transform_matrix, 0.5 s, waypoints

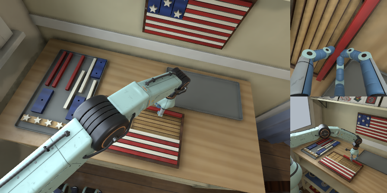R 513 -415 882, -6 8 -99, 100 -7 -7, 10, tips 0 -18 146, 6 8 142, -6 8 142. Base. Camera 160 -308 1647, 47 -3 -88, 14 -99 10
matrix: 0.074 0.995 -0.062 0.513 0.994 -0.069 0.081 -0.415 0.076 -0.067 -0.995 0.882; gripper: 0.010; thumb: 0.000 -0.018 0.146; index: 0.006 0.008 0.142; middle: -0.006 0.008 0.142
base: 0.000 0.000 0.000

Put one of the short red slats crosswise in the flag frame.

matrix: 0.076 0.995 -0.063 0.513 0.994 -0.071 0.083 -0.415 0.078 -0.069 -0.995 0.878; gripper: 0.000; thumb: 0.000 -0.003 0.138; index: -0.002 -0.002 0.135; middle: 0.003 -0.002 0.135
